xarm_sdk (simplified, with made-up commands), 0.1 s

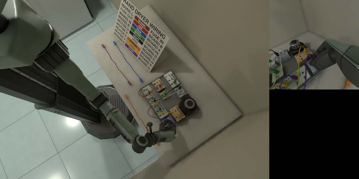R 545 -252 940, 26 65 -71, 90 -44 -7, 0, tips 25 45 148, 22 68 150, 8 54 75, -14 52 68. Base. Camera 416 -348 2045, -5 28 -96, 99 -9 -8
arm.set_servo_cartesian([544.5, -252.3, 940.3, -174.3, -44.2, 60.0])
arm.set_gripper_position(0)
arm.move_thumb(24.8, 44.6, 148.0)
arm.move_index(22.1, 68.4, 150.3)
arm.move_middle(8.2, 54.2, 75.4)
arm.move_ring(-13.5, 51.6, 67.7)
base.move(0.0, 0.0, 0.0)

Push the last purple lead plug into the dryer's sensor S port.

arm.set_servo_cartesian([543.9, -250.8, 941.2, -173.6, -43.9, 59.6])
arm.move_thumb(25.2, 76.0, 134.0)
arm.move_index(28.0, 36.7, 135.0)
arm.move_middle(8.2, 53.7, 75.6)
arm.move_ring(-13.5, 51.7, 67.7)
